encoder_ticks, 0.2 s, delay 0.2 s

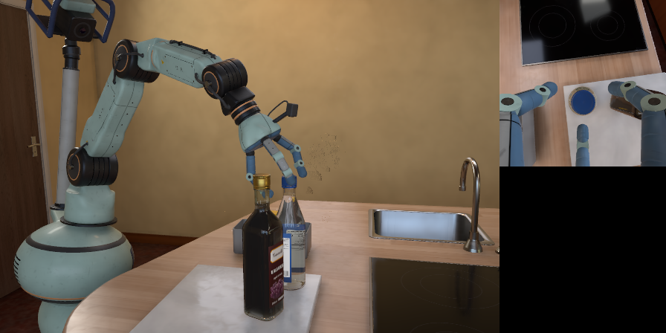R joints 73 29 75 24 44 89, 253 -642 1153, 32 -43 -84, -95 -19 -26, 77, tips 0 -46 147, 40 23 147, -41 23 147. Torso joints 280. Camera -232 -1350 1320, 48 86 -16, 87 -49 -2
2878,2375,2905,2321,2551,3061,77,0,-46,147,40,23,147,-41,23,147,280

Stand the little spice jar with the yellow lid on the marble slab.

2884,2363,2911,2328,2565,3048,77,0,-46,147,41,24,147,-41,23,147,280
